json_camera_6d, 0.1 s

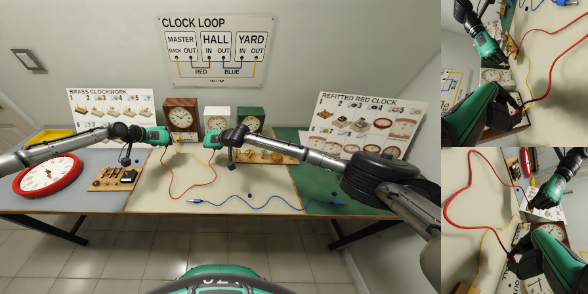R -28 -2 684, 8 15 99, -99 -8 9, 2, tips 16 34 124, 18 57 126, 7 45 63, -10 43 56, -22 42 51. L -247 -15 672, -7 15 99, -99 7 -8, 1, tips 16 -34 124, 17 -57 125, 7 -45 63, -10 -43 56, -22 -42 51. Base. Head 0 42. Camera 1389, 0 -71 -71
{"right": {"position": [-0.028, -0.002, 0.684], "rotation": [-0.092, 0.986, -0.139, -0.992, -0.080, 0.094], "gripper": 0.002, "thumb": [0.016, 0.034, 0.124], "index": [0.018, 0.057, 0.126], "middle": [0.007, 0.045, 0.063], "ring": [-0.010, 0.043, 0.056], "little": [-0.022, 0.042, 0.051]}, "left": {"position": [-0.247, -0.015, 0.672], "rotation": [0.081, 0.987, -0.141, -0.994, 0.070, -0.081], "gripper": 0.001, "thumb": [0.016, -0.034, 0.124], "index": [0.017, -0.057, 0.125], "middle": [0.007, -0.045, 0.063], "ring": [-0.010, -0.043, 0.056], "little": [-0.022, -0.042, 0.051]}, "base": [0.000, 0.000, 0.000], "head": [0.000, 0.737]}

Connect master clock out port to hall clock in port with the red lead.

{"right": {"position": [-0.043, -0.011, 0.717], "rotation": [-0.041, 0.990, -0.136, -0.999, -0.037, 0.036], "gripper": 0.001, "thumb": [0.017, 0.048, 0.119], "index": [0.019, 0.042, 0.120], "middle": [0.007, 0.045, 0.063], "ring": [-0.010, 0.043, 0.056], "little": [-0.022, 0.042, 0.051]}, "left": {"position": [-0.232, -0.020, 0.696], "rotation": [0.016, 0.991, -0.136, -1.000, 0.014, -0.016], "gripper": 0.000, "thumb": [0.017, -0.049, 0.119], "index": [0.018, -0.043, 0.120], "middle": [0.007, -0.045, 0.064], "ring": [-0.010, -0.043, 0.056], "little": [-0.022, -0.042, 0.052]}, "base": [0.000, 0.000, 0.000], "head": [0.000, 0.737]}
